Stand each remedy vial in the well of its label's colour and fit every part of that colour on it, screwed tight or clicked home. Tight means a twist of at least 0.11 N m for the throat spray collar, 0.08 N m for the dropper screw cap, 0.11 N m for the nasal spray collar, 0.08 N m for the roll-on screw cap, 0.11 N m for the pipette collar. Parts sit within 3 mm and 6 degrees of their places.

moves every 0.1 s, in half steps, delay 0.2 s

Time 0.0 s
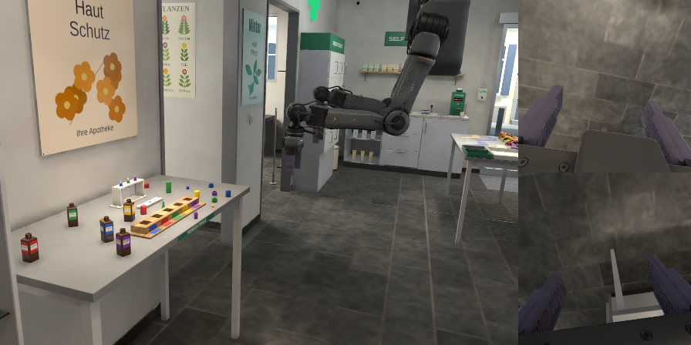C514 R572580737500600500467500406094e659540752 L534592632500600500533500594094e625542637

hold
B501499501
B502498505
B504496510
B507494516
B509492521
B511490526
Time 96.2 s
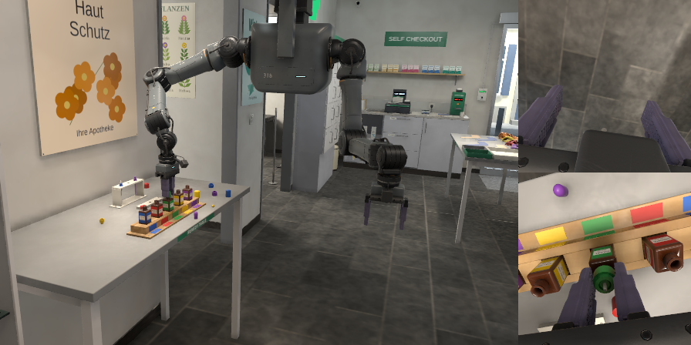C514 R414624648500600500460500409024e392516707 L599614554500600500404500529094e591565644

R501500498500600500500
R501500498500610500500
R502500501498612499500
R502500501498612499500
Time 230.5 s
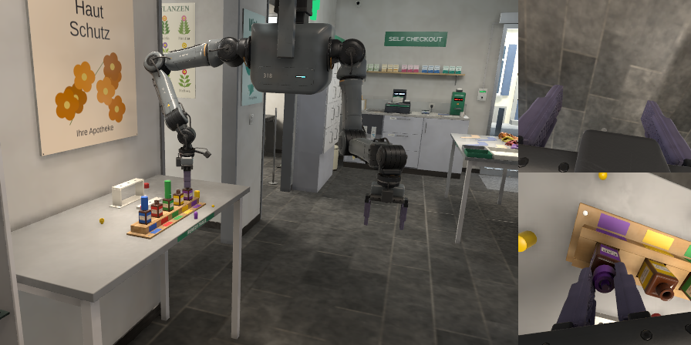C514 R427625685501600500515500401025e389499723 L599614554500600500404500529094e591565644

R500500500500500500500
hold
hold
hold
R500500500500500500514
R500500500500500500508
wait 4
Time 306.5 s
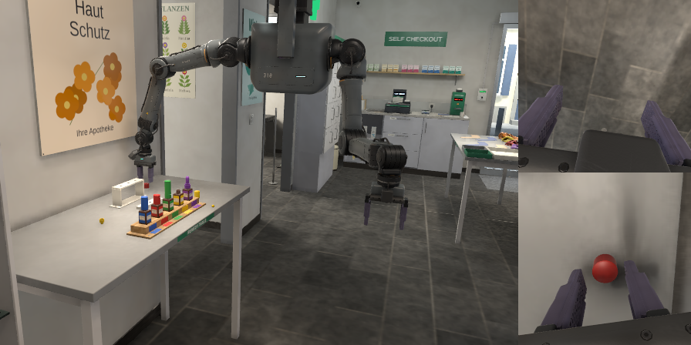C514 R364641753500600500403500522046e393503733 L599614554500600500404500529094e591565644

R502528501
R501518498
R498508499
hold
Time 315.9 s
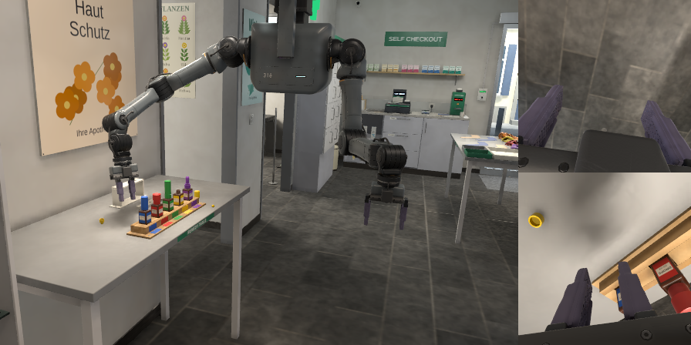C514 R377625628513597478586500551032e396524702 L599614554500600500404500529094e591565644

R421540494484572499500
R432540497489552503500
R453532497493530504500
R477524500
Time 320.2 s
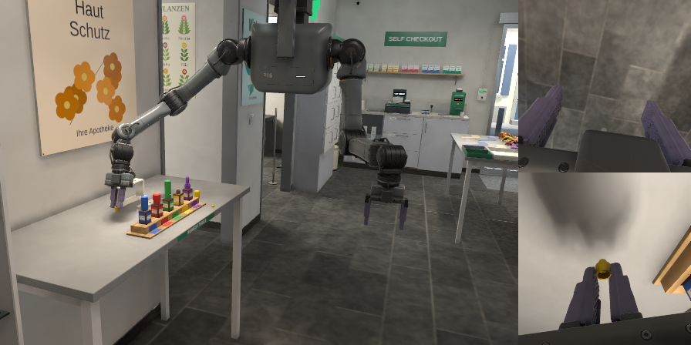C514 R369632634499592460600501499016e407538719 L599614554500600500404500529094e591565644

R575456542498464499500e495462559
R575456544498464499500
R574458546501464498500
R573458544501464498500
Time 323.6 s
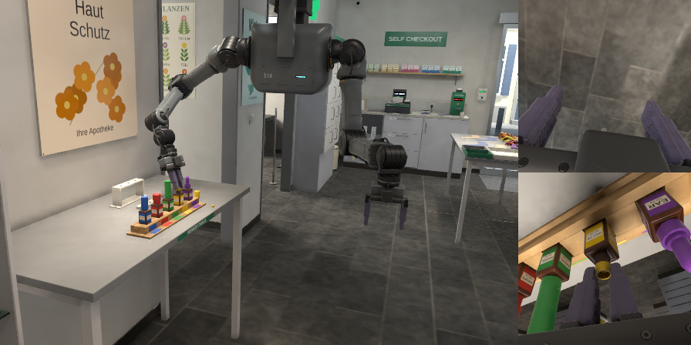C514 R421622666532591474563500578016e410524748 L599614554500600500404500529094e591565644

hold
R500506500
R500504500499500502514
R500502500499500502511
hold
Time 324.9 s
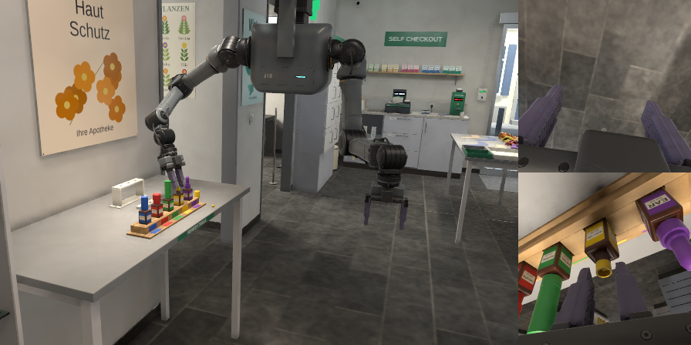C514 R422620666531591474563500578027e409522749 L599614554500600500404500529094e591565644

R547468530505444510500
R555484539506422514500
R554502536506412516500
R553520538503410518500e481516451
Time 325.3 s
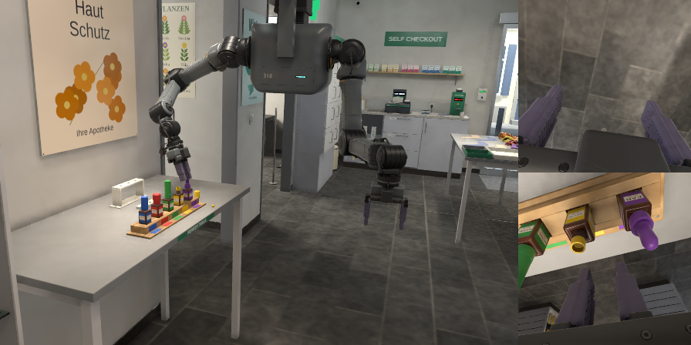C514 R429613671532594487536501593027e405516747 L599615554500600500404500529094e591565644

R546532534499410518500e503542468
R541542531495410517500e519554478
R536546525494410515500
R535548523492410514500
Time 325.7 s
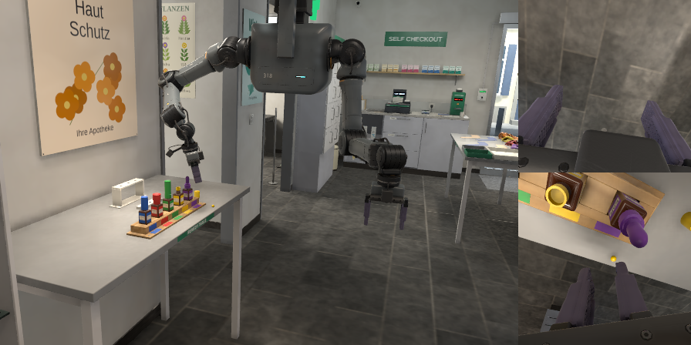C514 R441620680518598507460501592027e402522737 L599614554500600500404500529094e591565644

R536550521486410513500
R536550521485412510500
R534552520487424509500
R533552516488440505500
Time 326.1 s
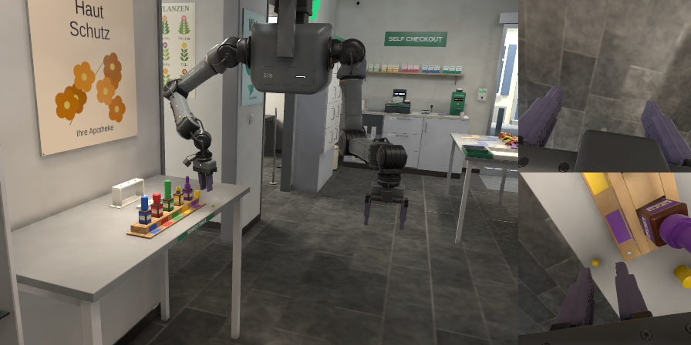C514 R449631684503600506411500545027e407529737 L599614554500600500404500529094e591565644

R522540510491462502500
R510526507496484501500
hold
R500504500
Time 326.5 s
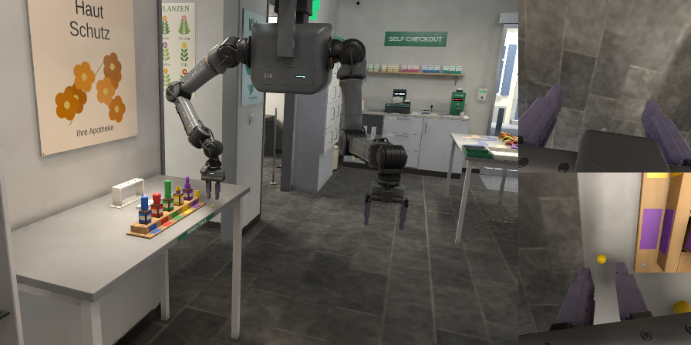C514 R454639687500600501401499516027e408530739 L599614554500600500404500529094e591565644

hold
R500500500
R501500498500498500500
R501508498500490500500
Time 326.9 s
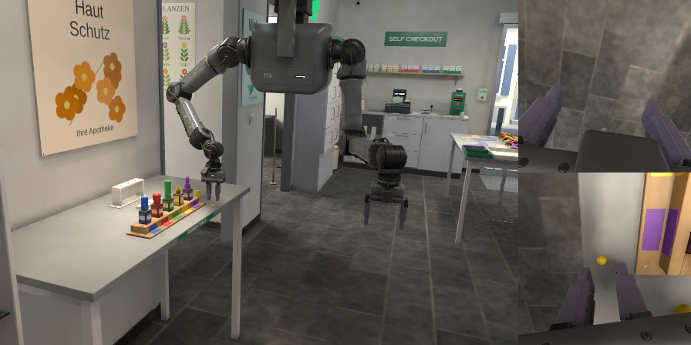C514 R454640687500600500401500516027e409530739 L599614554500600500404500529094e591565644

R501516498500482500500
R501520498499478498500
R499522498499480498500
R496522499500488500500
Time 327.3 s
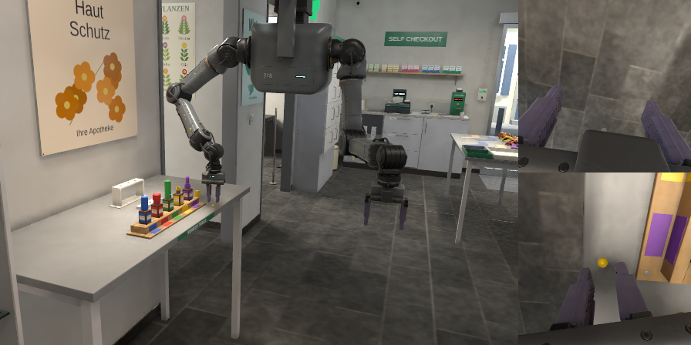C514 R455643687500600500400500504027e409532738 L599614554500600500404500529094e591565644

R501516498
R500508500
hold
hold
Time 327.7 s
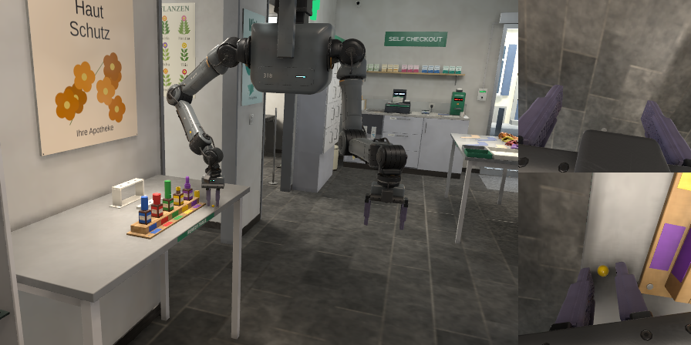C514 R454646686500600500400500499027e410533737 L599614554500600500404500529094e591565644

R500500500500500500473
hold
hold
hold
hold
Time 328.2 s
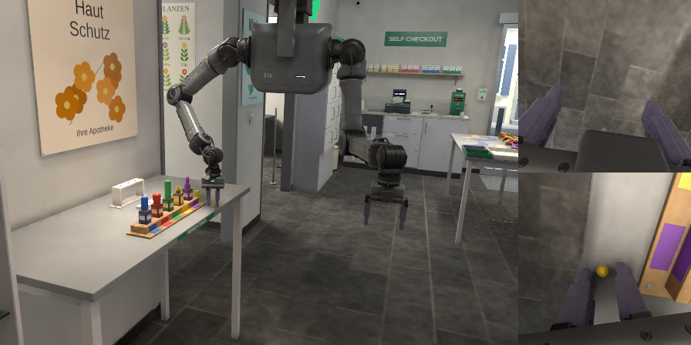C514 R454647686500600500400500499020e410533737 L599614554500600500404500529094e591565644

hold
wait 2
R498490499
R495478496
R482462491496500501500
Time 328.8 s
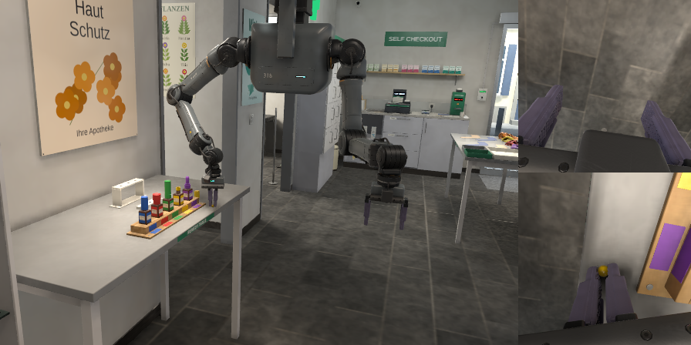C514 R454646686500600500400500499010e410533737 L599614554500600500404500529094e591565644

R470448483492500500500
R457434477488500499500
R448426472485500500500
R440426468484500499500
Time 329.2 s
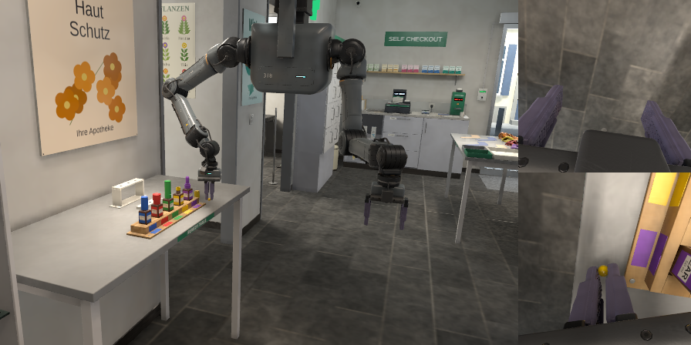C514 R449637684500600495400500499010e405526737 L599615554500600500404500529094e591565644

R437432465482500499500
R432442462482500499500
R427456458482500499500
R428476461485500500500
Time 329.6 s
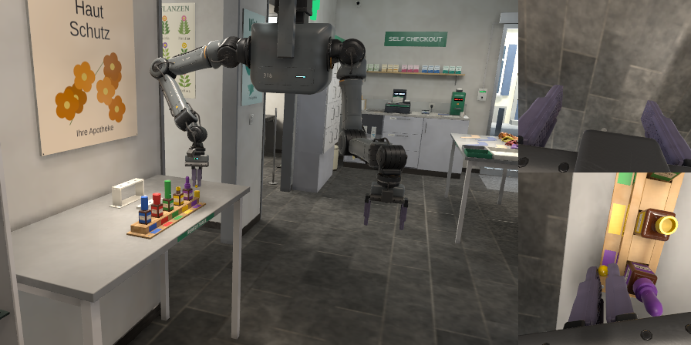C514 R434619676501598481400500499010e391500730 L599615554500600500404500529094e591565644

R437494467489500501500
R459508478494500500500
R480514490
R494510498
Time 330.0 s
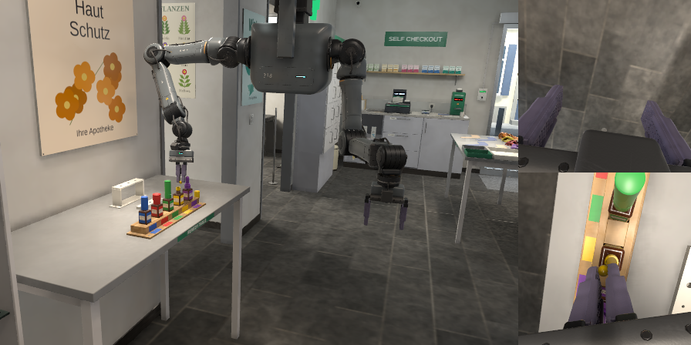C514 R421617669501596473400500499010e389491726 L599614554500600500404500529094e591565644

hold
hold
hold
hold
hold
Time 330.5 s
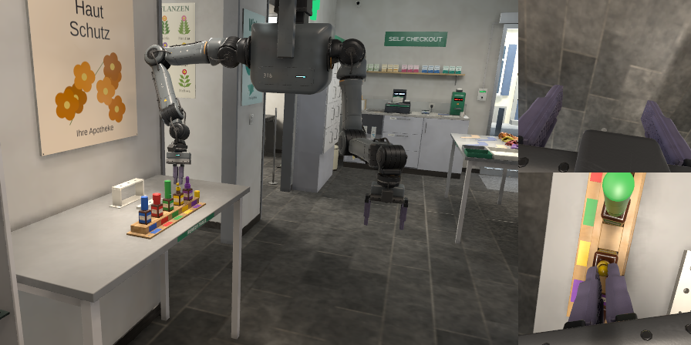C514 R420618668501596473400500499010e389492726 L599614554500600500404500529094e591565644

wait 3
R500502500
R500504500
R502506499
R502508499
hold
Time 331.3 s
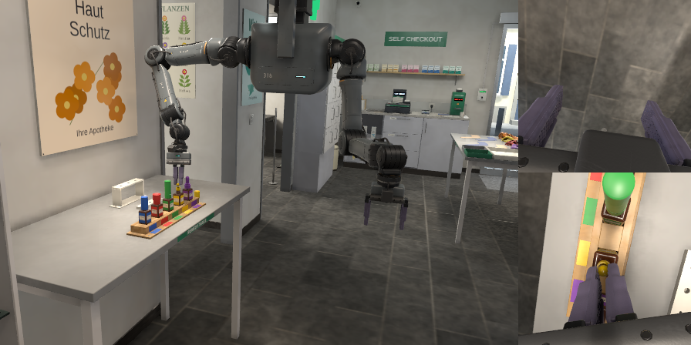C514 R420619668501596473400500499010e389493727 L599614554500600500404500529094e591565644

hold
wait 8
R499500502
hold
hold
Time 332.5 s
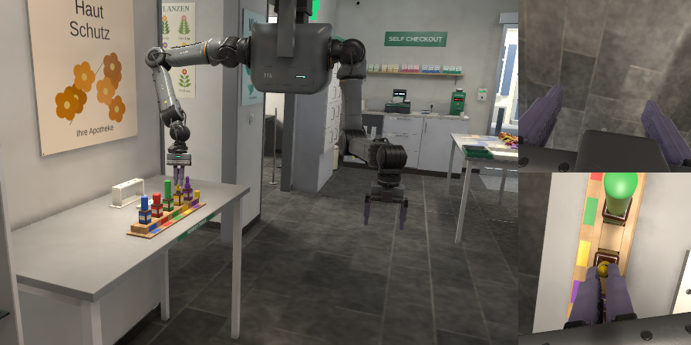C514 R420620668501596473400500499010e390494727 L599614554500600500404500529094e591565644

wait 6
R500500500500500500514
R500500500500500500510
hold
hold
hold
hold
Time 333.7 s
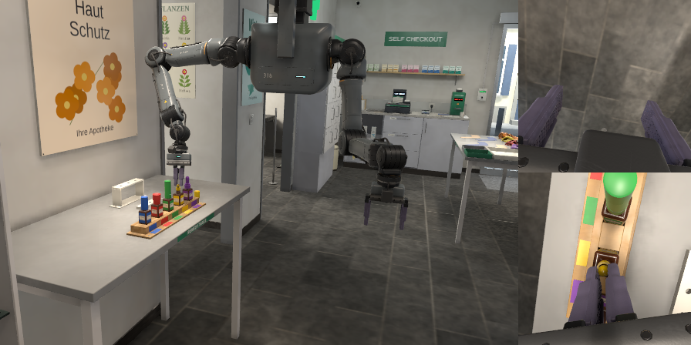C514 R420620668501596473400500499013e389494727 L599614554500600500404500529094e591565644

R500496500
R500490500
R500476500
R500456500
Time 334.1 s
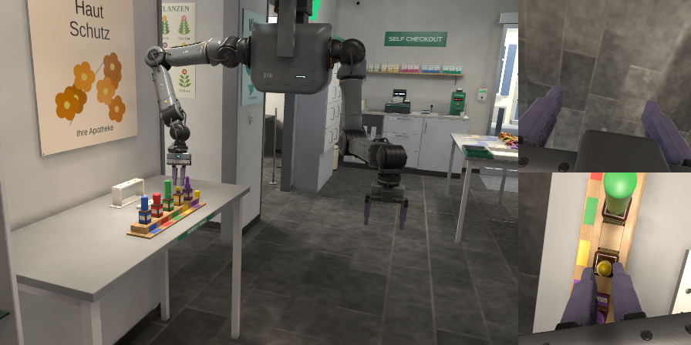C514 R420619668501596473400500499020e389493727 L599614554500600500404500529094e591565644

R498438499
R498424499e492396440
R501422498e501394440
R501432498e509410453
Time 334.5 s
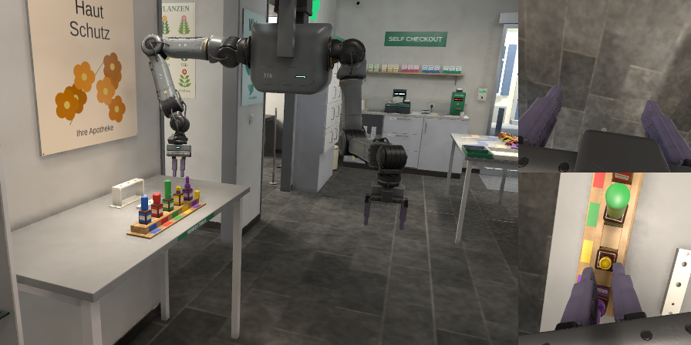C514 R420606668501596473400500499020e387475717 L599615554500600500404500529094e591565644

R500446500e513430468
R500466500e510454480
R501482498
hold
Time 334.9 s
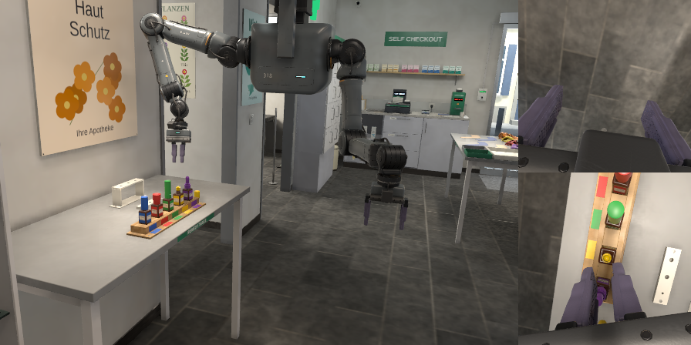C514 R420594668501596473400500499020e389461710 L599614554500600500404500529094e591565644

R499498502
hold
hold
hold
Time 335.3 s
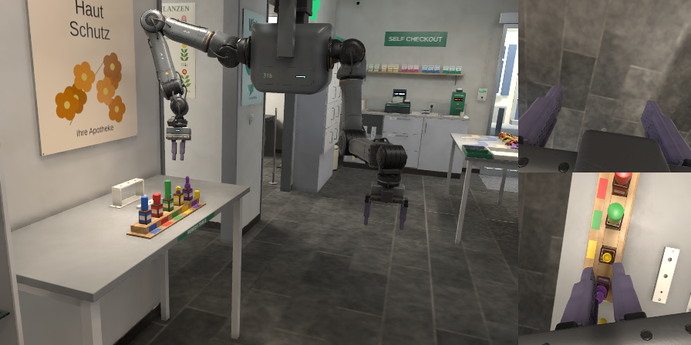C514 R420593668501596473400500499020e390458709 L599614554500600500404500529094e591565644

R498500499
R493498502501498502500
R488494505501496504500e503492505
R483492508502494507500e504490509
R480492511504492509500e505490512
R475490514504492509500e507484510
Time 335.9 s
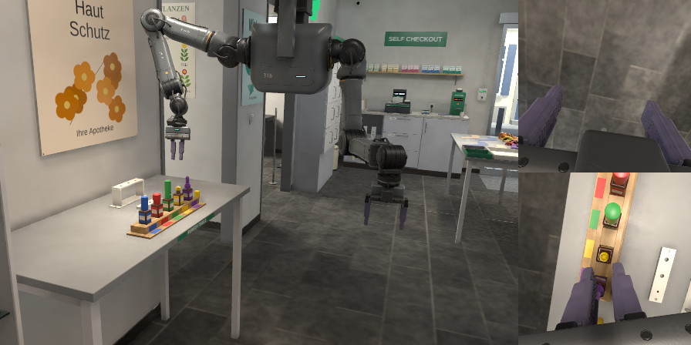C514 R418592669500596473400499497020e390457709 L599614554500600500404500529094e591565644

R468486516505490512500e509480513
R463484521506490514500e510478515
R460482522508490515500e511478520
R457480527508488515500e513476527
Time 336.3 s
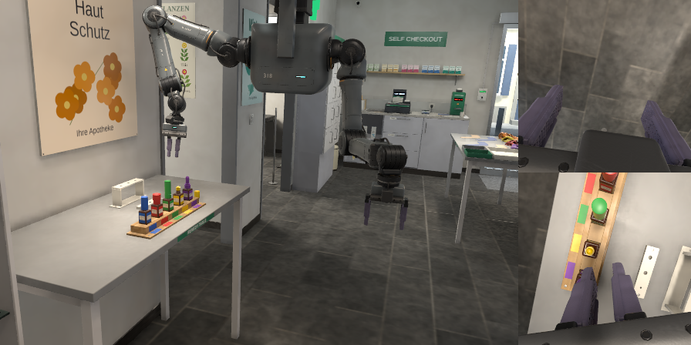C514 R413590672494597476401491490020e391454712 L599614554500600500404500529094e591565644

R454476530510488517500e515474527
R455474535511488518500e516474530
R453472539511488518500e519476537
R452472542511488518500e521476542
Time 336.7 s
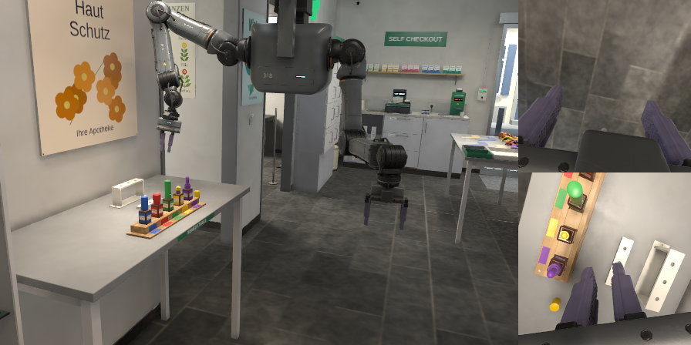C514 R404585678484597481404481481020e394448717 L599614554500600500404500529094e591565644

R455470547514488517500e525478545
R460470551515490515500e525480549
R463470556515492515500e528484554
R468474560515492513500e529490558
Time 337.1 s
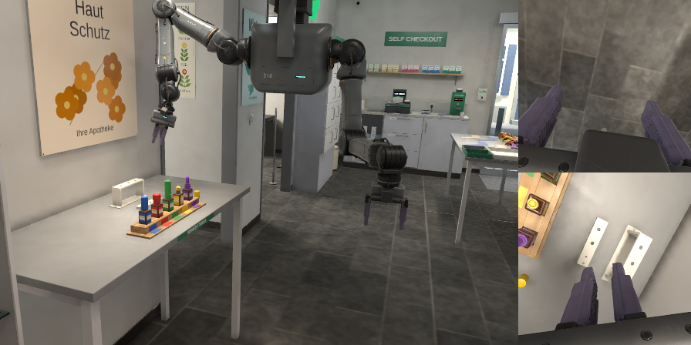C514 R393579687473596488409471470020e399443726 L599615554500600500404500529094e591565644

R476476562516492511500e532496561
R484480562516494509500e532502563
R490484564515494504500e536508564
R499490562514494502500e537512567
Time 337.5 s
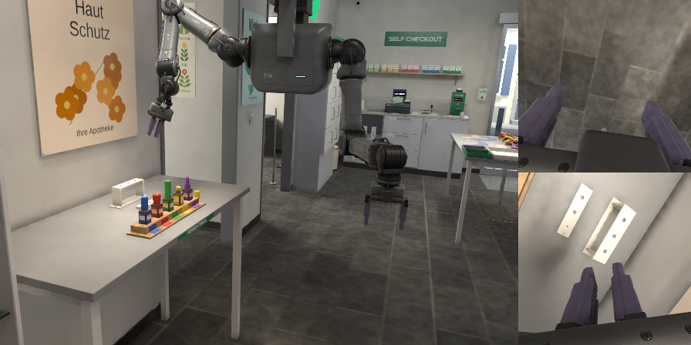C514 R386572702464593498415466459020e408441742 L599615554500600500404500529094e590565644

R509498561515494500500e536520564
R519504557513494498500e537528565
R527510551510494495500e539534561
R535516545509494492500e539540559
